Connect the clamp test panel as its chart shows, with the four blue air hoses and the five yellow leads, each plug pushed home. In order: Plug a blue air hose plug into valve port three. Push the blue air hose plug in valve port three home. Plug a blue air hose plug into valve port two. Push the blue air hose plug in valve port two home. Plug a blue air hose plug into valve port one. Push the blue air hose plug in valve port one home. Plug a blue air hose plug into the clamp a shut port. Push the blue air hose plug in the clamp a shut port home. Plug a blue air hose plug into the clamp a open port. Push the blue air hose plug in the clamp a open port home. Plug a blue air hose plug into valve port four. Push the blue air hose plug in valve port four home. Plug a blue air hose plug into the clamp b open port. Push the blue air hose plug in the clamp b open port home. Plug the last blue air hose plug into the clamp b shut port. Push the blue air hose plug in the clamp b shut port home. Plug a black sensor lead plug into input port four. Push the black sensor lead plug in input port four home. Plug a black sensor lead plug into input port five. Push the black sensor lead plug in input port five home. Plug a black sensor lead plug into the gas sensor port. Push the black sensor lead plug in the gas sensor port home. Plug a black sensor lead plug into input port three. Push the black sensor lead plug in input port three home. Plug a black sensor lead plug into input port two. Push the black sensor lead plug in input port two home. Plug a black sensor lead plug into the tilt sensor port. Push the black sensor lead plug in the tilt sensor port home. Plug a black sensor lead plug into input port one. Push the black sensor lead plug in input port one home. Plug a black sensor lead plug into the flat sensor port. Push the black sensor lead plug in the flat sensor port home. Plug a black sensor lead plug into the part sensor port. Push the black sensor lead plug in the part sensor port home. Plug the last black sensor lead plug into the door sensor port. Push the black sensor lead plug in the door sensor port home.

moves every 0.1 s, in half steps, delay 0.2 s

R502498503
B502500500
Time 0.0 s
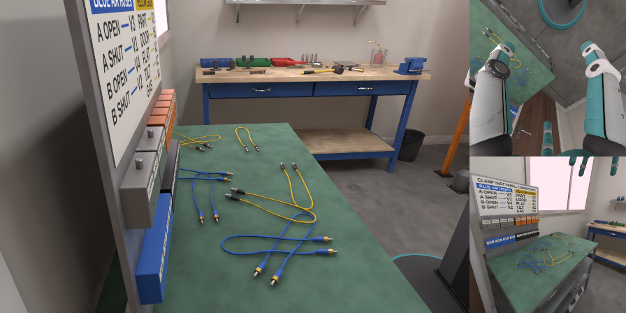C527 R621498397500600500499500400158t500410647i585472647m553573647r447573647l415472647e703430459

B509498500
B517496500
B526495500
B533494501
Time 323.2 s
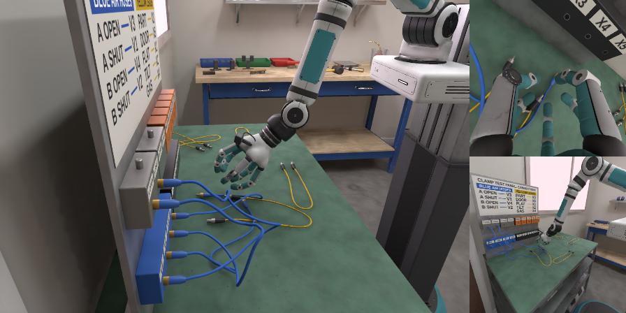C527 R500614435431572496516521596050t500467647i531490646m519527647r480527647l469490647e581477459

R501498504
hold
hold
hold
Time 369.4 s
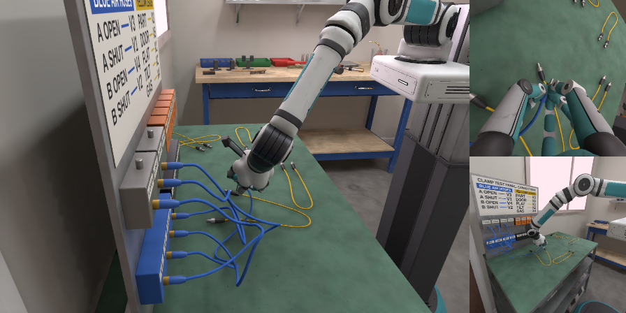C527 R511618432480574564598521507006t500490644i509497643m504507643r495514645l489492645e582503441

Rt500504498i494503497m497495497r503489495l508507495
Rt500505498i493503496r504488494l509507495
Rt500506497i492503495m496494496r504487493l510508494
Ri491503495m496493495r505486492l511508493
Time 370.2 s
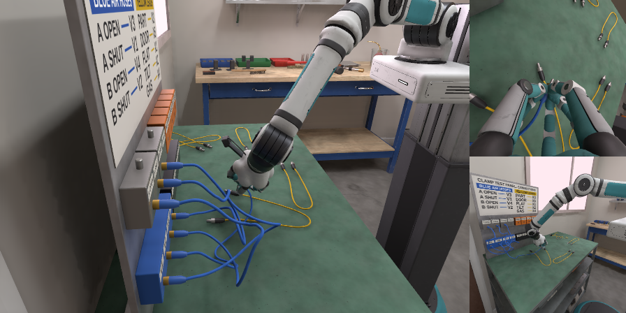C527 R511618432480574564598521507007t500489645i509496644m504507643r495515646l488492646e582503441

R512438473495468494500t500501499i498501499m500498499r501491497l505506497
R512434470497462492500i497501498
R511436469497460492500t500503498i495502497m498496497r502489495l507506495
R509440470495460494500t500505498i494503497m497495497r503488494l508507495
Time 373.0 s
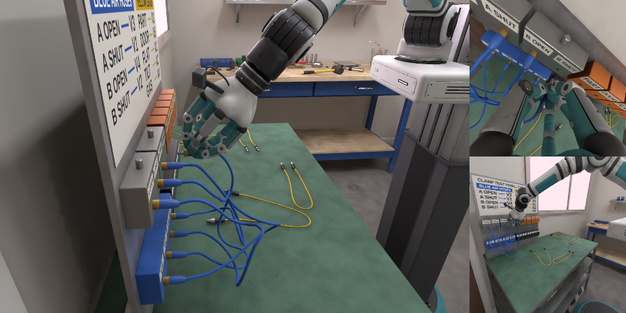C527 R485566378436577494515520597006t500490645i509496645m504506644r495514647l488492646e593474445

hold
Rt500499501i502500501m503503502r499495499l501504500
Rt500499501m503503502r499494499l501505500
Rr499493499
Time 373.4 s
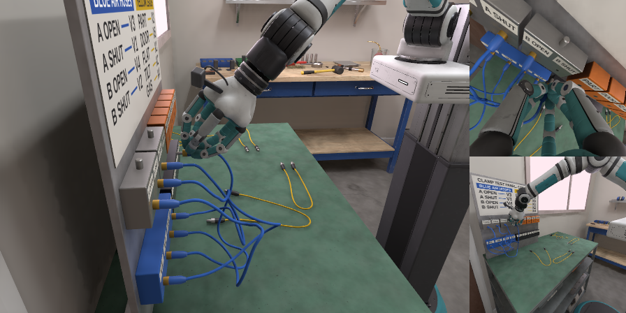C527 R484566378436576494515520597007t500489646i510496646m504507645r494515647l488492647e593474444

Rr499492498l503507498
Rr499490497l504507497
Rr499490496l505508497
R501496502r499489496l505509496
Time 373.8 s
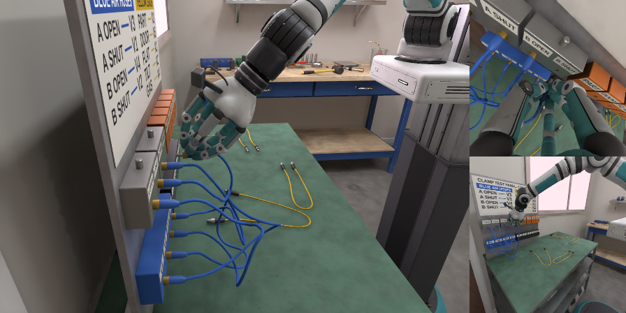C527 R484566378436576494515520597011t500488647i512496647m506509646r493515649l486492649e593474444

R494494502500500503500r499488495l506509496
R488492501501500504500r499488495l506510495
R486492501499500506500r499487495l507511495
R487492500r499487495
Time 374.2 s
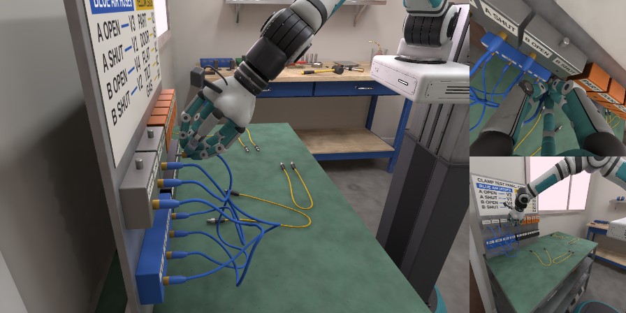C527 R484566378435576494515520597010t500488647i512496647m507510647r493514648l486492648e593474444

R488494501r498486495l508512494
R491496502r498486494l508513494
R495498504r498485494l509513493
Rl509514493
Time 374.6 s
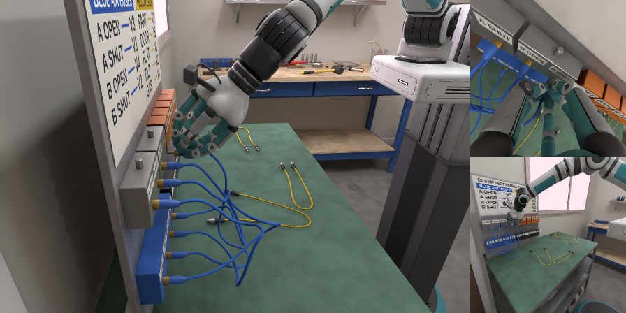C527 R480565377433574494514521597010t500488647i512496647m507510647r494513648l486493648e592476444

R500498503r498484493l510515492
hold
R500498503r498483493l511516492
Rr498483493l511516492
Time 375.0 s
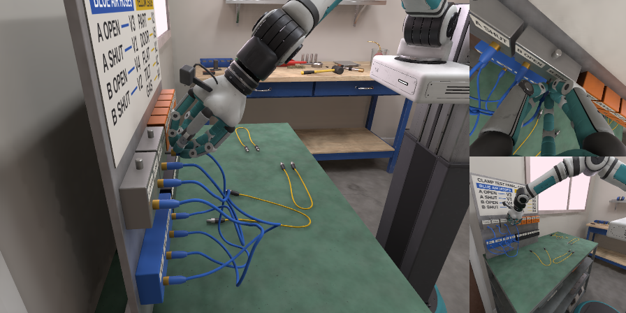C527 R479565377433574494514521597010t500488647i512496647m507510647r494513648l486493648e591477444

R500496503r498482492l511516491
Rl511517491
Rr498481492l511517490
Rr498480491l512517490
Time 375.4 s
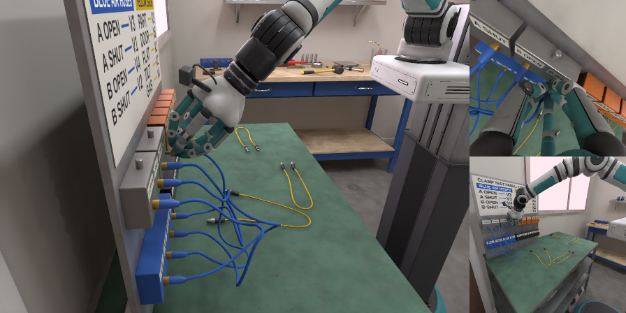C527 R479565377433574494514521597010t500488647i512496647m507510647r493513648l487494648e591477444

Rl512518489
Rr498479491
R500496503r498479490l513518489
Rr498478490l513519488
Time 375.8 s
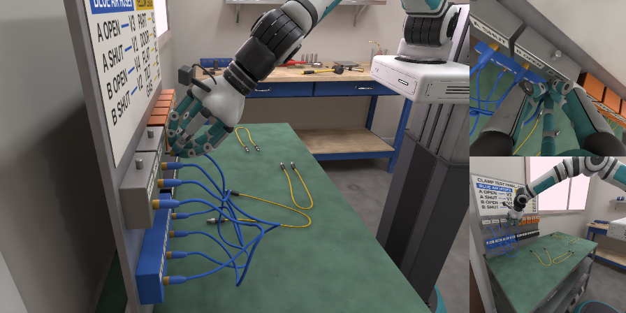C527 R479565377433574494514521597010t500488647i512496647m507510647r493513648l487494648e591477444

R498496501
R497496502r498477489l514520488
R497496502r498476489l514520487
Rr498476488l515520487
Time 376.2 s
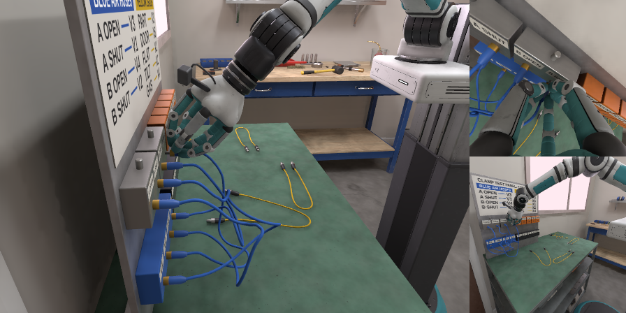C527 R478565377434574494514521597010t500488647i512496647m507510647r493513648l487494648e591478444

Rr498475488l515521486
hold
Rr498474487l516521485
Rl516522485
Rr498473486
Rl517522484
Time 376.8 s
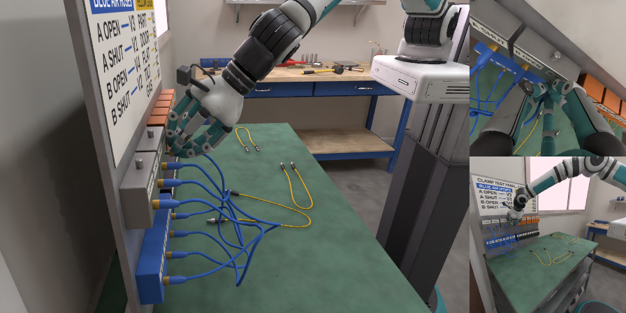C527 R478565377434575494514521597010t500488647i512496647m507510647r493513648l487494648e590478444

Rr498472486l517523484
Rr498472485l517523483
R501492502r498471485l518523483
R501490502r498471484l518524482
Rr498470484
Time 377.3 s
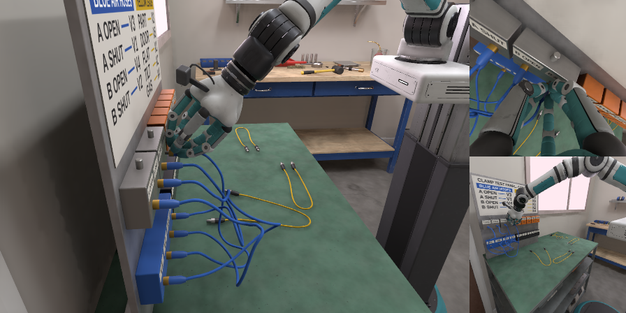C527 R478565377434575494514521597010t500488647i512496647m507510647r493513648l487494648e590478444

Rl519524482
Rr498469483l519525481
hold
Rr498468482l520525480
Rl520526480
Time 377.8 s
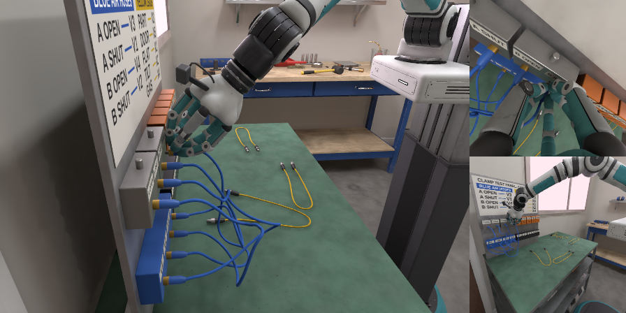C527 R478564377434575494514521597010t500488647i512496647m507510647r493513648l487494648e590478444

Rr498468482
R498494501r498467481l521526479
hold
R498496501500500503500r498466480l521527478
R497496502
R496494501r499465479l522527477
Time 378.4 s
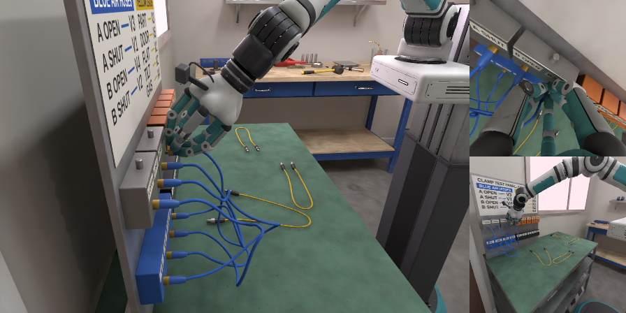C527 R478564377434575494514521597010t500488647i512496647m507510647r493513648l487494648e590478444

Rl522528477
Rr499464478l523528476
R497496502
Rr499464477
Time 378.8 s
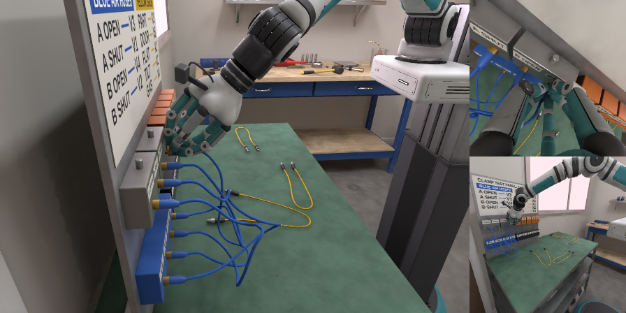C527 R478564377433574494514521597010t500488647i512496647m507510647r493513648l487494648e590479444

Rr499463477l523529475
Rr499463476l524529475
Rr499462476l524529474
R497496502500500503500r499462475
R498496504499500511500l525530473
R500496503498500517500r499461474
R502496503497500522500l525530472
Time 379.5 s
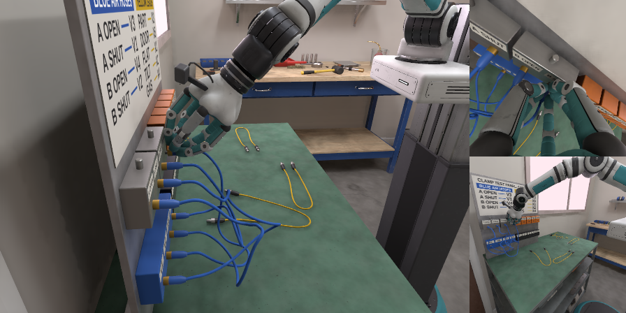C527 R477564377433574494514521597010t500488647i512496647m507510647r493513648l487494648e590479444

R502496503497500525500r499460473
R502496503497500528500l526531471
R502496503498500527500r499460472
R502496503498500524500r499459472
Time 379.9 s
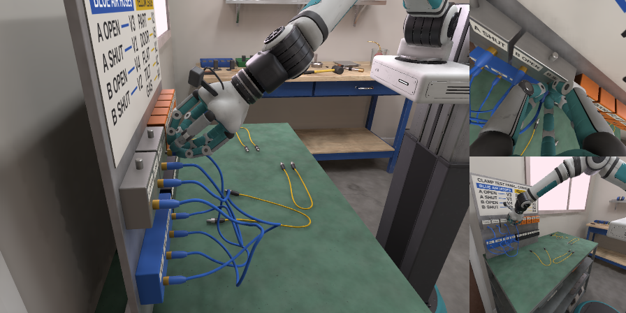C527 R478564377422562493511524596010t500488647i512496647m507510647r493513648l486494648e592476443

R501494502498500520500r500459471l527531470
Rl527531469
Rl527532469
Rr500458470l528532468
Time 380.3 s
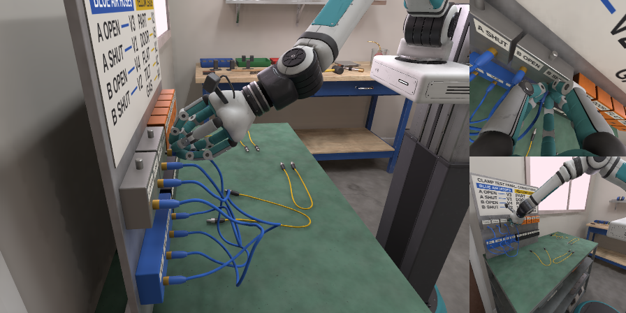C527 R479565377414551492507527596010t500488647i512496647m507510647r493513648l487494648e593476442

Rr501458470
hold
Rr501458469
Rt500498500i501499500m501502500r500459469l526532468
R497486502t500497500i502499500r499460470l524532469
R496482501t500498500i501499500l525532469
R494482502t500496500i504499500m502504500r496463472l521532471
R493484501t500499500i502500500m501502500r496462473l523532471
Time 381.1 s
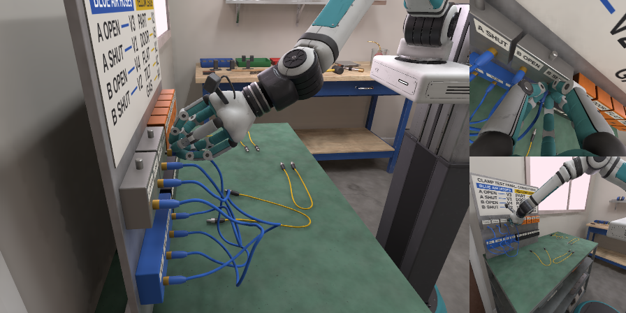C527 R478565377414551492507527596012t500486647i513496647m508511647r494513647l487494648e593476442

R493482501t500496500i505499500m502504500r493465475l519531473
R496482501t500499500i501500500m501501500r495463475l522530472
Rt500496500i504498500m503503500r488497500l505506493
Rt500495499i506498500m504505500r488526519l493482507
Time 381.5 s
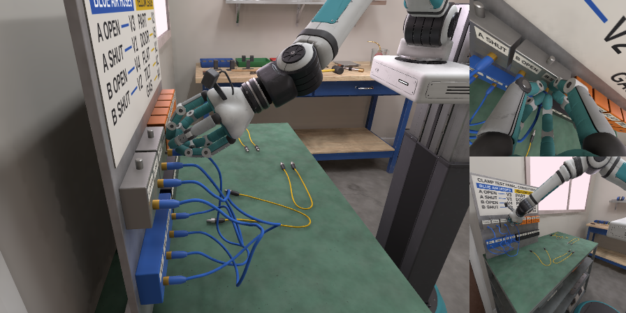C527 R478563377414551492507527596012t500484647i515495647m510513647r494507643l487499645e593475442

Rt500493499i508497500m505507500r488531521l487477510
Rr487531518l488476508
Rt500497500r488522511
Rr493515507
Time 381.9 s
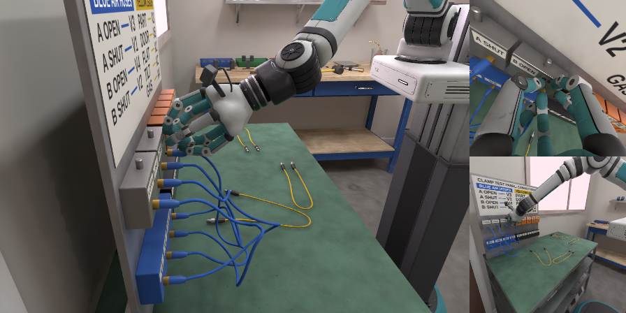C527 R477561377414550492507527596019t500477647i521493646m513518647r493497635l481506643e593475443

Rl499497501
R505498503t500498500i504499501m501502500r500506501l499499501
R514502505500498500500i505498501l499499501
R517508505t500498500i503499500m501502500l498500500
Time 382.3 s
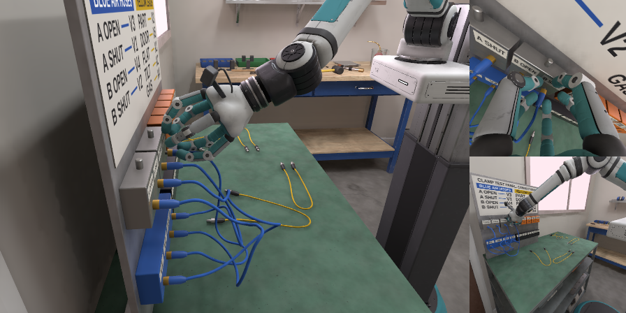C527 R477562377414550492507527596036t500473647i524492646m516521647r484520646l474492646e593476442

R510518503500498500500r499501500l499500500
R502524503t500503500i496501500m498498500r501498500l503501500
R502518503500498500500t500505500i495502500m497496500r503496500l505502500
R504508502t500505500l505502500
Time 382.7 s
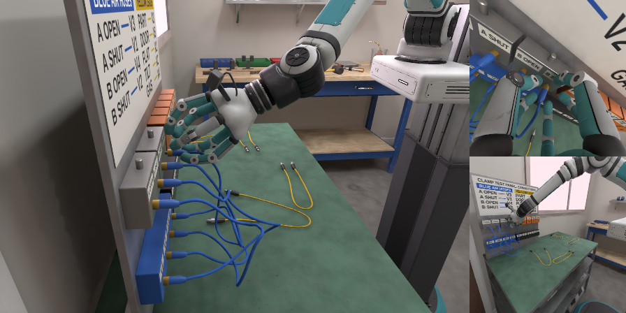C527 R479564377414550491505527596041t500471647i528491647m517523647r483523646l473491647e594475442

Rt500505500i495502500m497495500r503496500l506502500
Rt500505500i495502500m497495500r503496500l506502500
R502498503t500505500i495501500m497495500r503496500l506502500
Rt500505500i494502500m497495500r503496500l506502500
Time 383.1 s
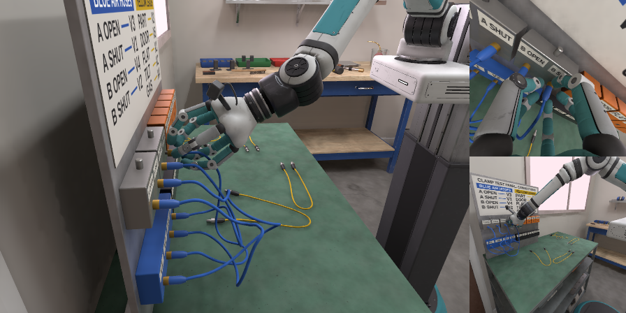C527 R479567377414550490505527596031t500477647i523493647m514519647r486520647l478493647e593477442

Rt500505500i494502500m496495500r503496500l506502500
Rt500505500i494502500m496495500r503496500l506502500
Rt500505500i494502499m496495499r503495500l502500499
Rt500505500i494502500m496495500r500499500
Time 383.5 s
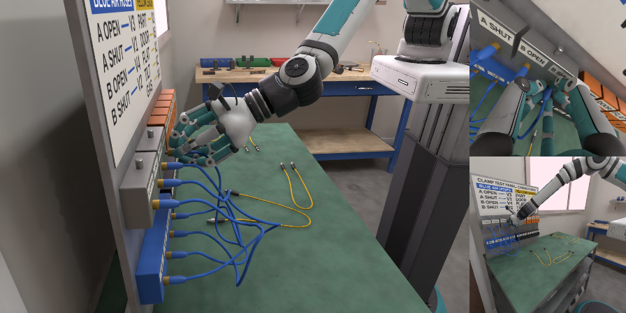C527 R479567377414550490505527596019t500483647i517495647m510514647r489515647l484495648e593477442

Rt500505499i494502499m499499499
Rt500506500i499500500
Rt500508496i489503493m493489493r509488493l513505493
Rt500516488i476507482m484477481r517476481l526509482
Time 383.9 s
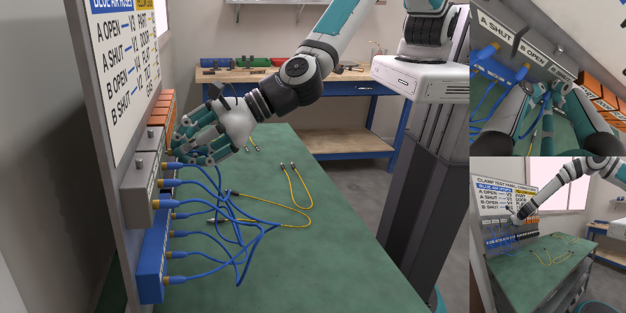C527 R479567377414550490505527596012t500488647i512496648m507511648r490514648l484494647e593477442

R498498504t500523481i467510472m479470471r522469471l534512473
R495498504t500518487i474508480m483477480r517476480l526510481
R492500503t500519486i473509478m483476478r518475478l527512479
R490502503t500521485i470510475m481474475r519473475l530513476
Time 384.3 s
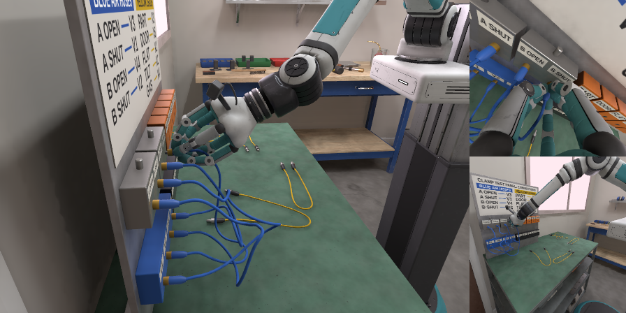C527 R479567377414550490505527596008t500490646i510497646m506509646r492512646l487495646e593477442

R485502504t500524482i468511471m479471471r521470471l533514472
R482502504m479471470
R481502505r522470470
R479504506
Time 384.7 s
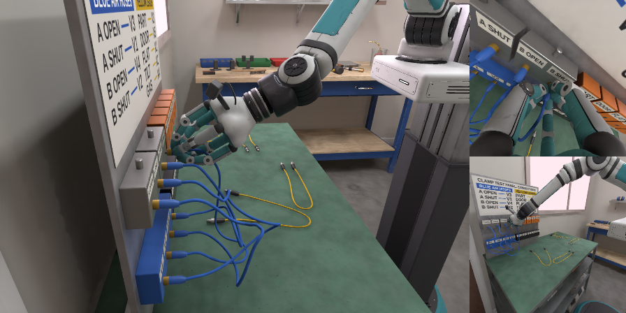C527 R478567377414550490504527596007t500491645i510497646m506509646r492512646l488495646e593478442

R482504506
R481506508i467510471l533513471
R482508506
hold
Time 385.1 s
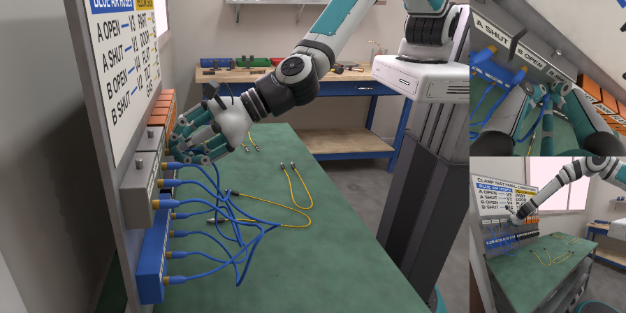C527 R477567377414550490504527596007t500491645i509497645m505509646r492512646l488495646e592479442

hold
R487506505
R491502505
R495500504
R498496504
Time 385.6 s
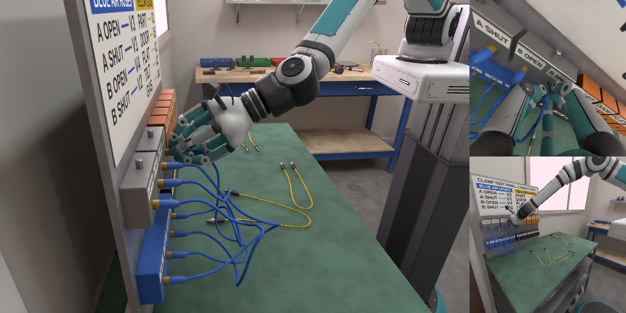C527 R477567377414549490504527596007t500491645i509497645m505509646r492512646l488494646e592479442

R498496504
R499498506t500518487i474508479m484477479r517476479l527510480
Rt500507496i490503494m494491494r506491494l510504494
Rt500499500i501500500m499500500r500500501l500501500
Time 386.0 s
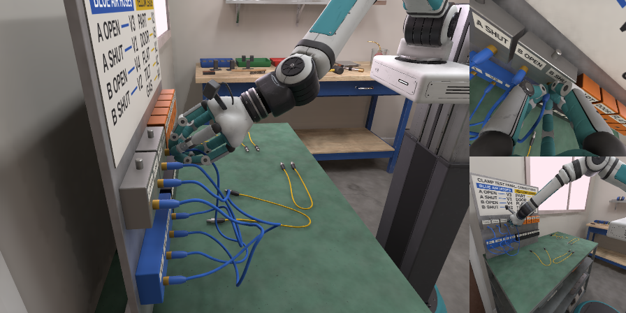C527 R477567377414550490504527596007t500491645i509497646m506509646r492512646l488494646e592478442

Rm500501500r500501500l499500500
R500496503
R500496503t500500499i500500499m500500499r500500498l500500499
Rt500498499i502499499m502502499r499501499l498500499
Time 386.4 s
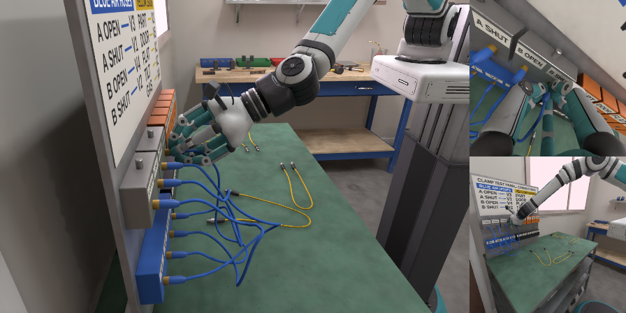C527 R477567377414550490504527596011t500488646i511497646m506510647r490514648l486494647e592478442

Rt500492500i507497500m505506499r496505499l494499499
Rt500491501i507497501m507508500l492499500
Rt500493501i506498501m505505501
Rt500497501i504499501m502502501r499501500l498500501
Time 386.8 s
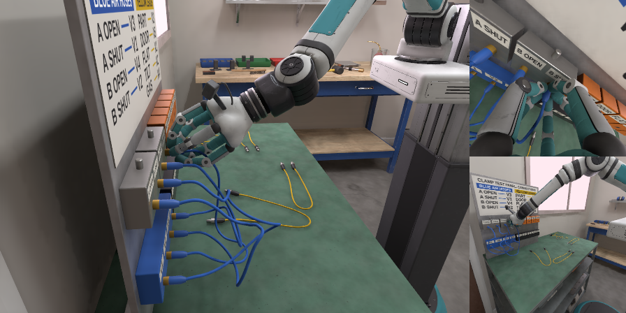C527 R477567377414550490505527596019t500484645i515495645m509513645r489516646l483493646e592478442

R510494503t500496501i505498501m502503501r498502501l497500501
R515492503t500494500i507498500m503504500r497504500l496499500
R514492505i506498500r498503500
Rm502503500
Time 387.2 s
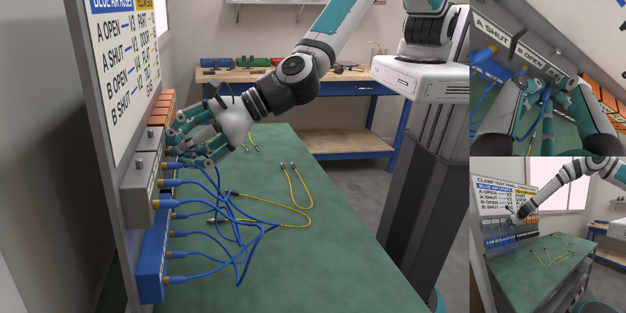C527 R478567377414550490505527596030t500478647i521493647m513518646r486519646l478493647e593477442

hold
hold
R520484502t500498500i502499500m502502500r499502500l498500500
R542470505t500494500i505498500m504505500r496504500l495498500
R566468517500500500500i506498500r496505500l495498500
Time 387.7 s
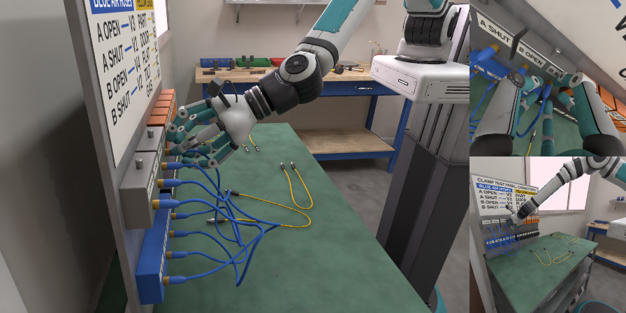C527 R479566378414550490505527596037t500473646i526492647m515522646r484522646l474492646e593476442

R580480534502500496500
R577496556502502493500
R568510574504504492500i501500500
R557524582503506490500
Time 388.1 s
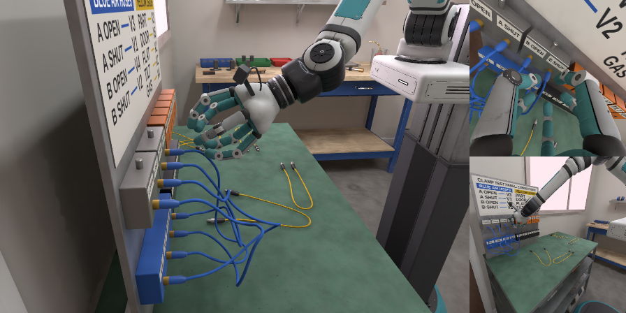C527 R492561381414551490505526596048t500468646i531490647m519526646r481526646l470490646e600465445

R549534586501508489500
R543546584501508489500
R539556579500508490500
R532564574500510490500
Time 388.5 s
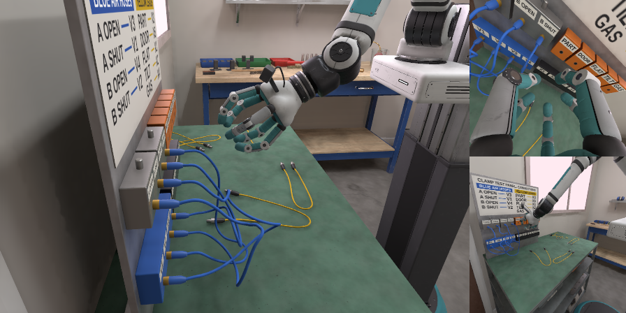C527 R504566398418557494510524596050t500468646i532490647m519526646r480527646l469490646e605456451

R529572569500510490500
R525576567500510490500
R523580566499510488500
R522580561497512490500
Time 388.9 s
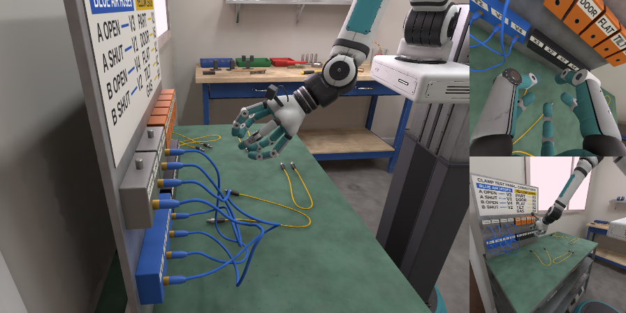C527 R511580414422562499518524596050t500468646i532490647m519526646r480527646l469490646e602456453

R523580558497512490500
R521578560499512488500
R520576561500510490500
R519570556500510490500
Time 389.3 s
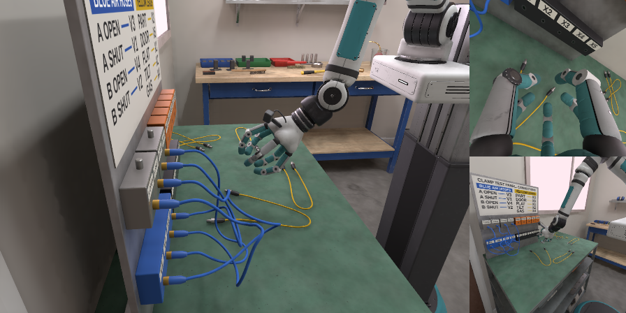C527 R516599427427569504527523593050t500468646i532490647m519526646r480527646l469490646e595463452

R518558549499508493500
R512534531499506496500
R508512514
hold
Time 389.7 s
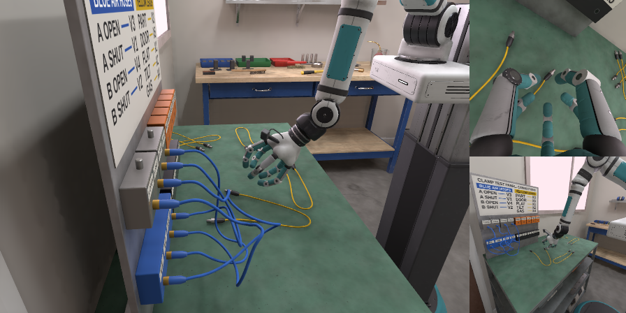C527 R519613438433573509535521591050t500468646i532490647m519526646r480527646l469490646e588471452

hold
R501498502
hold
hold
hold
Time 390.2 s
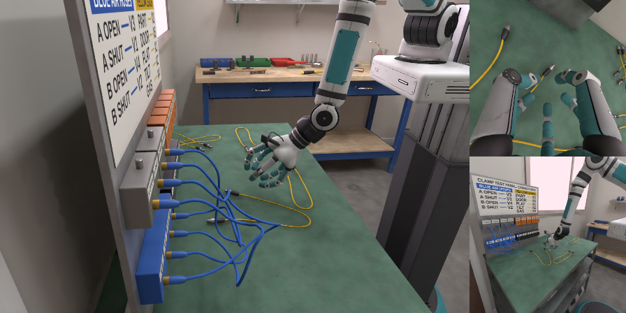C527 R521616440434574510537521590050t500468646i532490647m519526646r480527646l469490646e587472452

R478510504500512500500
R452522507500524500500
R444528506502528499500
R448528505500528500500
R459526506500522500500
